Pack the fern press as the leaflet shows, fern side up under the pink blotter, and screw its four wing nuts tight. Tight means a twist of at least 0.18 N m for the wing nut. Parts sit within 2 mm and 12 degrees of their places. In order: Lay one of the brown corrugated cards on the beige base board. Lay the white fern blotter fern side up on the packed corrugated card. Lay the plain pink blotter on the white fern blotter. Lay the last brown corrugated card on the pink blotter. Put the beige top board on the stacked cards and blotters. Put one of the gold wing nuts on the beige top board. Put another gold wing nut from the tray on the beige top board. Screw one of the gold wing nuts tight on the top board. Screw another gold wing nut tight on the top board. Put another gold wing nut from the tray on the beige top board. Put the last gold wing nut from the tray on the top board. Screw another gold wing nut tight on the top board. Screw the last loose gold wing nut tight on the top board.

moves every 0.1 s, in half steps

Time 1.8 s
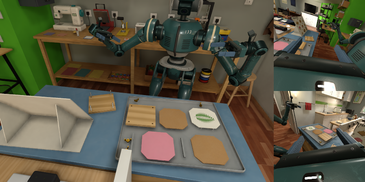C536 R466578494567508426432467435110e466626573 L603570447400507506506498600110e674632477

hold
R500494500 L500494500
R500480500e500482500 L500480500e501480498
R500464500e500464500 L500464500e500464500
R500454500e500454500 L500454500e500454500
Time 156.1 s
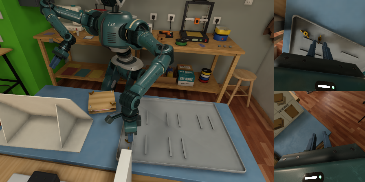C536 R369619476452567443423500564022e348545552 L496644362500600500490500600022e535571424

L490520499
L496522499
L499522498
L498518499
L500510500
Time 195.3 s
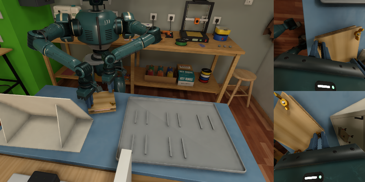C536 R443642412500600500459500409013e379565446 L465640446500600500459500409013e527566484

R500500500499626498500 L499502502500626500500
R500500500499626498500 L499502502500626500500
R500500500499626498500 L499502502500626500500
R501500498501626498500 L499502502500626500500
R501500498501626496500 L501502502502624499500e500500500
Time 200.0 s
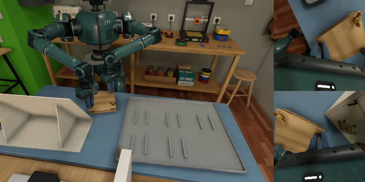C536 R443642412500600500431500427013e380564446 L465640446500600500432500427013e527567484

R501500498501626498500 L500502500500626500500e500500500
R499500498501626498500 L500502500500626500500
R499500498499626498500e506484502 L500502500500626500500
R499500498499626498500 L500502500500626500500
R499500498499626498500 L500502500500626500500
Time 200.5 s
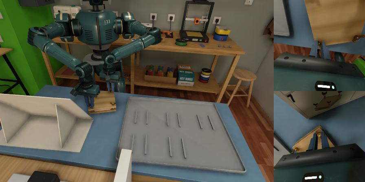C536 R443642412500600500402500519013e381562447 L465640446500600500402500519013e528567484

R499500498501628498500 L500502500501628498500
R499500498501626498500 L500502500500626500500
R499500498499614498539 L500500500500614500539e500498500
R499498498498566499500
R500498500500504500500 L500498500500504500500
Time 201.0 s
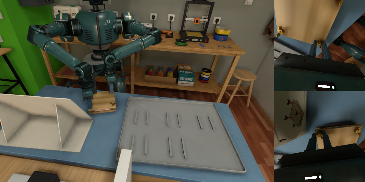C536 R443642412500600500470500595026e382559447 L465641446500600500470500595023e528568484

R499498502501442502500 L500496500500444500500
R499498502499404502500 L500496500500404500500
R500498500499384502500 L500498500500384500500
R500500500499380502500 L500500500500380500500e498490499
R500502500499378502500 L500500500500378500500
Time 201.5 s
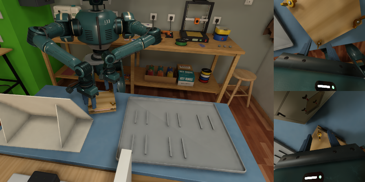C536 R443641412500600500411500546052e380561447 L465640446500600500411500546052e528567484

R500500500499378504500e500502500 L500500500500378500500
R500500500499378504500 L500500500500376500500
R502500501499378502500 L500500500500378500500
R498502499501378502500 L500500500498378499500
R498500499501378502500 L500500500498378499500
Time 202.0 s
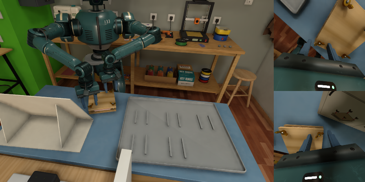C536 R443642412500600500418500442052e380564446 L465640446500600500418500442052e527566484

R500500500499378502500 L502502501500376500500
R502502501499378502500 L500502500500378500500e498494499
R500504500499376502500 L500502500500378500500
R500502500499384502500 L498502499500386500500
R500502500499426502500 L500502500500426500500
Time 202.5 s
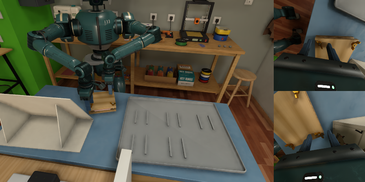C536 R443642412500600500512500401052e379566446 L465640446500600500512500401052e527565484

L500500500500470500500
R500500500500496500500
hold
R500500500500500500460 L500500500500500500460
R500500500500500500460 L500500500500500500460
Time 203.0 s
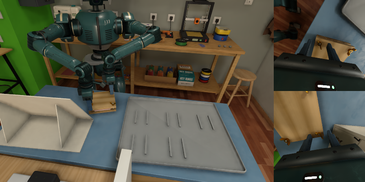C536 R443642412500600500525500403052e379567446 L465640446500600500525500403052e527565483

R500500500500500500463 L500502500500500500460
hold
L500500500
hold
hold
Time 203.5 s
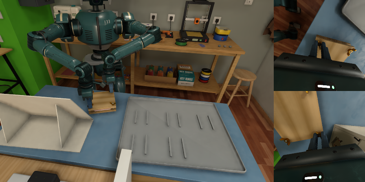C536 R443642412500600500525500403013e379567446 L465641446500600500525500403013e527565483

hold
R500500500500510500500 L500500500500508500500
R500500500500550500500e504490501 L500500500500550500500
R500500500501594498500 L500500500500596500500
R500500500501620498500 L500500500500620500500
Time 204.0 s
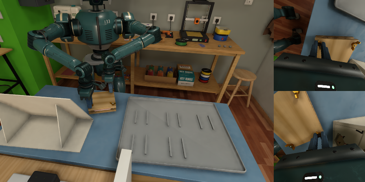C536 R443642412500600500492500400013e379565446 L465641446500600500492500400013e527566484

R500500500499626498500 L500500500500626500500
R501500498499626498500 L500500500502626501500
R501500498499628498500 L500500500502628501500e500500500
R501500498501628498500 L500500500500628500500
R501500498501626498500e508484502 L500500500500626500500
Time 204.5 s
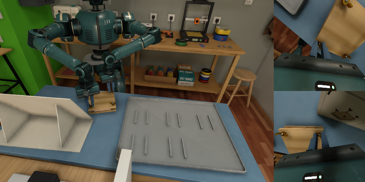C536 R443642412500600500406500465013e380564446 L465641446500600500406500465013e527567484

R499500498499624498500 L499500502500624500500
R499500498499626498500 L501500502500626500500
R498500499499628498500 L501500502500626500500
R498500499501626498500 L501500502501626498500
R498500499501624498500 L502500501501626498500
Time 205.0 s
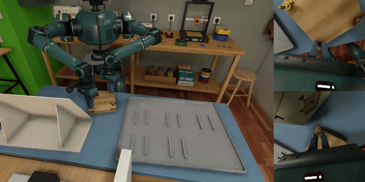C536 R443642412500600500427500569013e381561447 L465641446500600499427500568013e528568484

R501500498501616498539 L500500500502616499539e498494499
R501498498
R500498500500502500500 L500498500500504500500
R499496502499442502500 L500496500500442500500
R499498502499404502500 L500496500500404500500
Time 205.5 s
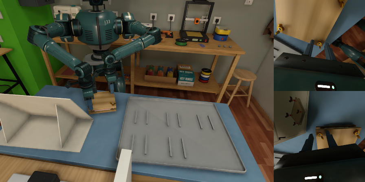C536 R443642412500600500455500589046e381560447 L465640446500600500455500589041e527567484

R499500502499384502500e496504499 L500498500500384500500
R500500500499378502500 L500500500498378499500
R500500500499378502500 L500500500498376499500
R500500500499378502500 L500500500500378500500
R500500500499378504500 L500500500500378500500
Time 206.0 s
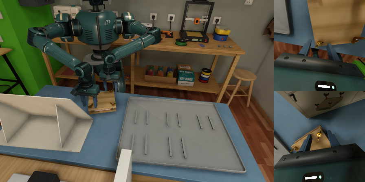C536 R443642412500600500401500514052e380562447 L465640446500600500401500514052e527567484

R500500500499378504500 L500500500500378500500e498490499
R500500500501378502500 L500500500500380500500
R498500499501378502500 L500500500500378500500
R500502500499380502500 L500502500500378500500
R502504501499378502500 L500502500498378499500
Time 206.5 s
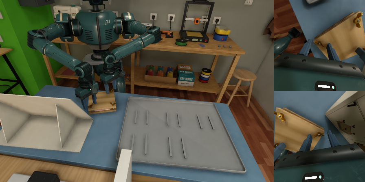C536 R443642412500600500451500413052e379565446 L465640446500600500451500413052e527566484

R500504500499378502500 L500502500498378499500
R500502500499384502500e502502499 L500502500500386500500
R500502500499424502500 L500502500500426500500
L500500500500470500500
R500500500
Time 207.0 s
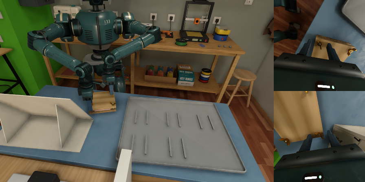C536 R443642412500600499525499403052e379566446 L465641446500600500525500403052e527565483

hold
R500500500502494501500
R500498500502462501500
R500500500500432500500
R499500502500446500500
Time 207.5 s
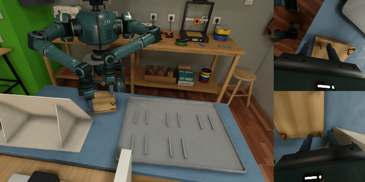C536 R443642412500600500548500412052e379566446 L465641446500600500525500403052e527565483

R500500500500478500460 L500500500500500500460
R500500500500496500460 L500500500500500500460
R500500500500500500462 L500500500500500500463
hold
hold
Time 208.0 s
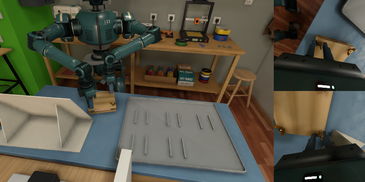C536 R443642412500600500556500417022e378567446 L465641446500600500525500403021e527565483

hold
hold
hold
R500500500500508500500 L500502500500508500500
R500500500500548500500 L500502500500544500500
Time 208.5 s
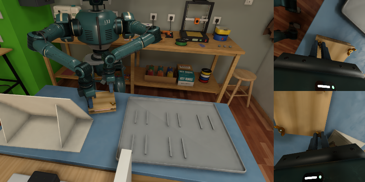C536 R443642412500600500554500416013e378567446 L465641446500600500523500403013e527565483

R500500500500592500500 L500502500500582500500
R500500500501618498500 L500502500500606500500
R500500500499622498500 L500502500500610500500
R501500498499622498500e504488501 L500502500502610501500e500496500
R501500498501624498500 L500502500502610501500
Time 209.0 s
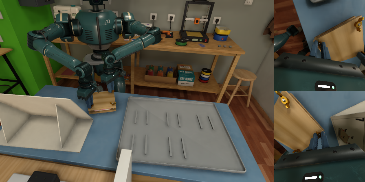C536 R443642412500600500462500407013e379565446 L465641446500600500441500419013e527566484

R501500498501622498500 L500502500500610500500
R501500498499622498500 L500502500500610500500
R501500498499622498500 L500502500500610500500
R501500498499622498500e501486502 L500502500500610500500
R499500498499622498500 L500502500500610500500
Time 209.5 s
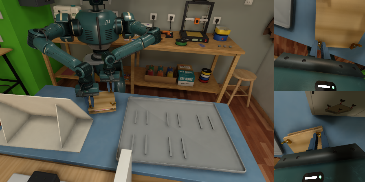C536 R443642412500600500400500491013e380563446 L465641446500600500400500505013e527567484

R499500498501620498500 L500502500500608500500
R499500498501622498500 L500502500500610500500
R499500498501622498500 L500502500500610500500
R499500498499622498500e508482502 L500502500500610500500
R499500498499612498539 L500502500500600500539
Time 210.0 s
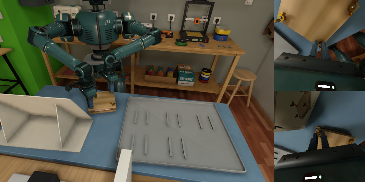C536 R443642412500600500445500584013e381560447 L465641446500600500448500585013e528568484

R499498498 L500500500
R500496500500502500500 L500498500500498500500
R499496502501442502500 L500496500500442500500e498490499
R499498502501402504500 L500496500500404500500
R500500500499384502500 L500498500500384500500
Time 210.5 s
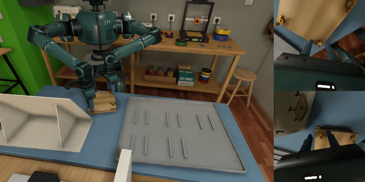C536 R443642412500600500446500584049e381560447 L465640446500600500446500584045e528567484

R500500500499380502500 L500500500500380500500
R500500500499378502500 L500500500500378500500
R500500500499378502500 L500500500500378500500
R500502500499378502500 L500500500500378500500e498490499
R500502500499378502500 L500500500500378500500
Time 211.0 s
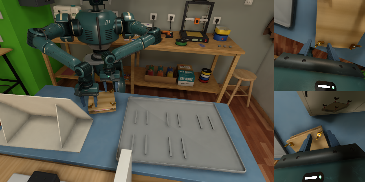C536 R443642412500600500402500481052e380563446 L465640446500600500402500481052e527566484

R500500500499380502500 L498500499500378500500
R500500500499380504500 L500500500500378500500
R500502500499376504500 L500502500498378499500
R502502501501378502500e498504501 L500502500498380499500
R500502500501378502500 L500502500500378500500
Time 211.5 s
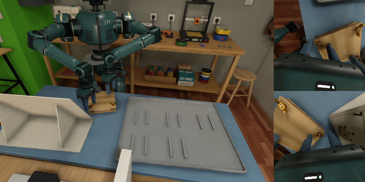C536 R443642412500600500471500404052e379566446 L465641446500600500471500404052e527566484

R500502500499388502500 L500502500500386500500
R500502500499426502500 L500502500500426500500
L500500500500472500500
R500500500500496500500
hold
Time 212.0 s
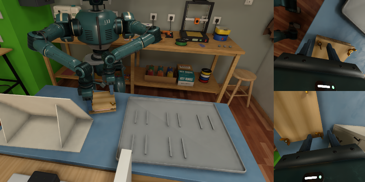C536 R443642412500600500525500403052e379566446 L465641446500600500525500403052e527566483

R500500500500500500460 L500500500500500500460
R500500500500500500460 L500500500500500500460
R500500500500500500463 L500500500500500500462
hold
hold
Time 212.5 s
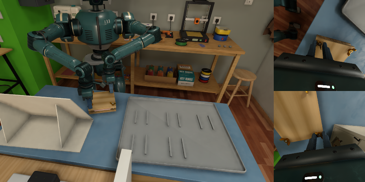C536 R443642412500600500525500403017e379566446 L465641446500600500525500403017e527566483

hold
hold
hold
R500500500500506500500 L500500500500508500500
R500500500500536500500 L500500500500550500500e498494499
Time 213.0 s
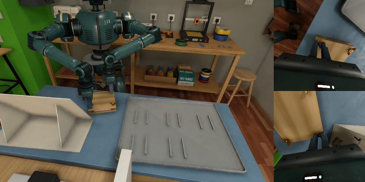C536 R443642412500600500521500402013e379566446 L465641446500600500519500402013e527566483

R500500500501570498500 L500500500500594500500
R500500500501588498500 L500500500502618501500
R500500500501592498500e502492501 L500500500502626501500
R500500500501592498500 L500500500500626500500
R500500500499592498500 L500500500500624500500
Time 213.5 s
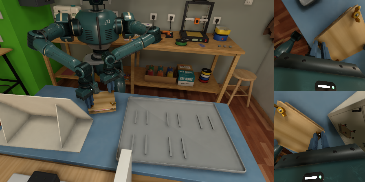C536 R443642412500600500446500416013e379565446 L465641446500600500424500435013e527566484

R500500500498592499500 L500500500500624500500
R500500500500592500500 L500500500500626500500
R501500498501592498500e504492501 L500500500500626500500
R501500498501592498500 L500500500500626500500
R501500498499590498500 L500500500500624500500
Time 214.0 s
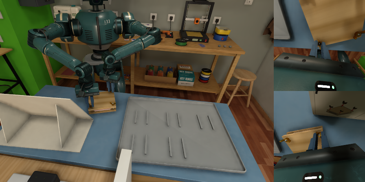C536 R443642412500600500402500483013e380564446 L465641446500600500408500540013e527567484

R501500498499592498500 L499500502500626500500e500498500
R498500499501592498500 L499500502500624500500
R498500499501592498500 L502502501501622498500
R498500499500590500500e508486502 L502500501502610499500
R499500498500586500500 L502500501502596499500
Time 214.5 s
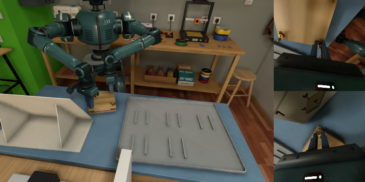C536 R443642412500600500419500559013e381562447 L465641446500600500488500599013e527568484

R501500498500586500500 L500500500502588501500
R501500498499588498500 L500500500500586500500
R501500498499586498500 L500500500500584500500
R498500499501584498500 L499500502500586500500
R500500500501584498497 L499500502502586501500e500498500
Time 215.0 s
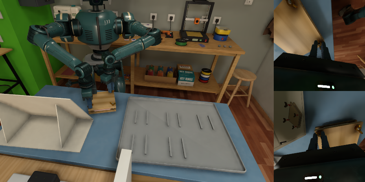C536 R443642412500600501482500598014e382559447 L465641446500600500560500580014e528568484

R501500498500580500500 L499500502502580501500
R501500498498554499500 L499500502500552500497
L499500502500522500500
L499500502500506500505
hold
hold
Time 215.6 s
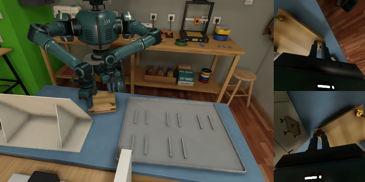C536 R443642412500600500513500599014e382558447 L466641445500600499581500558014e528568484

hold
hold
R501500498501518498500 L497500503502516501500
R501500498501532498500 L497500503502530501500
R501500498498528499500 L497500503502526501500
R501500498498514499500
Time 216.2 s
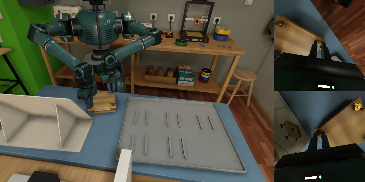C536 R443642413500600500528500596015e383558447 L466641445500600500588500547014e528568484

hold
hold
L500500500500500500500
hold
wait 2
L500500500500500500500
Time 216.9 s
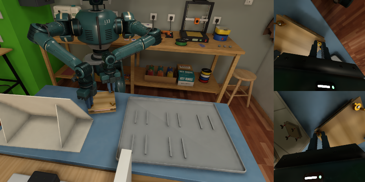C536 R443642413500600500529500596015e383558447 L466641445500600499588500547014e528568484

hold
hold
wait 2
R502500499500500500519 L500500500500502500520
hold
L500500500
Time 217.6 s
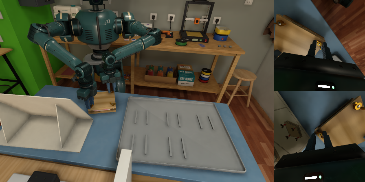C536 R443642412500600500529500596030e383558447 L466641445500600499588500547026e528568484

R500500500
hold
hold
R500496500 L499496502
R500488500 L497490503502502501500
R500474500 L495476503
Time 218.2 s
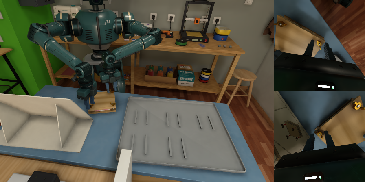C536 R443641412500600500529500596034e383557447 L466640445500600500589500546034e528568484

R499460502 L498460501
R499460502496494499510 L502458501496490501510
R495472503492482500500 L508472500491474502500
R490484506485464500518 L517486498485452502520
R487486509479448503500 L524486496481428503500
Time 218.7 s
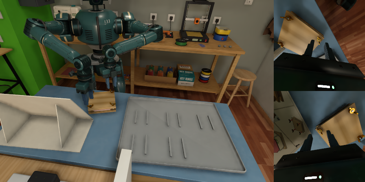C536 R442634413500600495516505599053e379552448 L467632446500600494579504561034e531564486

R485482511476438504507 L528484497476414504526
R484480512474434504500 L530482497474410506500
R482482512474436506500 L532482498473410509500
R482480512473438509500 L532482498471412515500
R485480511473440516500 L530482497470414521500e529498524
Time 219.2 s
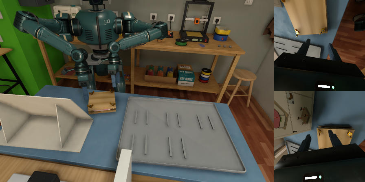C536 R438629416506596472461527588060e369544451 L475628445505596473513526596060e539561492

R484480512473440518500e466488510 L530480497469416523500e529498524
R482480512470440519500e462494511 L530480497468416527500e527504524
R480480511470440519500e466492512 L530482497468416529500
R485478511469442523500e469496508 L530480497468420535500
R484480512468446529500e473496507 L530480497467422541500
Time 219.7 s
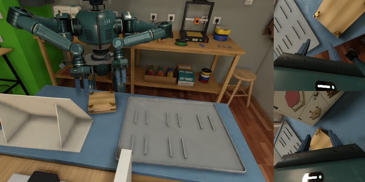C536 R433623418511587452418535545060e360541454 L483623444510587452439543567060e546563498

R482482512467448531500e478500507 L530480497464426544500
R482478512467448533500e475500508 L531480500464426544500
R480476513469450533500e473498509 L533476498463426546500
R477474519469450533500e462502513 L539474500463428548500
R476470521470456529500e459506514 L543474501466438543500
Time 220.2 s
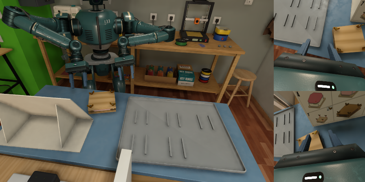C536 R428617422515574434401514493060e353541457 L491617443515573433402520500060e553570506

R478472521475466524500e462510513 L541474502474452535500
R483480516485480517500e473508509 L531480502483470525500
R490490508494492509500 L516490500
R498498501
hold
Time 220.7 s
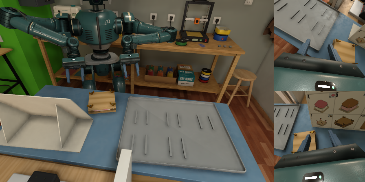C536 R425612425518567428403499475060e347543459 L498613444518567428403500475060e557573512

hold
hold
hold
hold
hold
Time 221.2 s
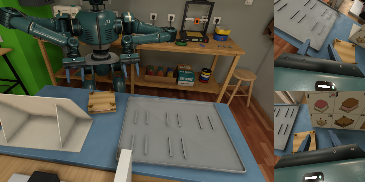C536 R425613425518567428403500475060e347543459 L498613444518567428403500476060e557573512

hold
hold
